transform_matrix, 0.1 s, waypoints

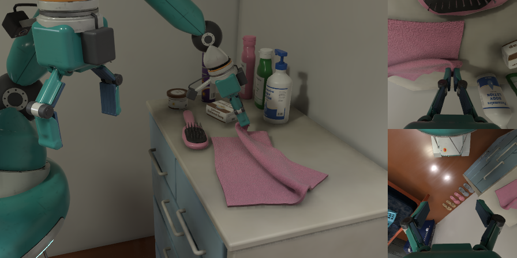R 418 7 1095, 0 0 -100, 0 100 0, 96. L 436 552 898, 37 20 -91, -47 88 0, 5. Camera 739 -321 1304, -41 81 -43, 89 46 1
right matrix: -1.000 0.000 -0.001 0.418 0.000 1.000 0.000 0.007 0.001 0.000 -1.000 1.095; gripper: 0.096
left matrix: -0.804 -0.466 0.370 0.436 -0.423 0.885 0.196 0.552 -0.419 0.001 -0.908 0.898; gripper: 0.005

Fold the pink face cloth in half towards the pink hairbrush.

right matrix: -1.000 0.000 -0.001 0.419 0.000 1.000 0.000 0.007 0.001 0.000 -1.000 1.095
left matrix: -0.806 -0.466 0.366 0.437 -0.423 0.885 0.196 0.552 -0.415 0.003 -0.910 0.898; gripper: 0.000
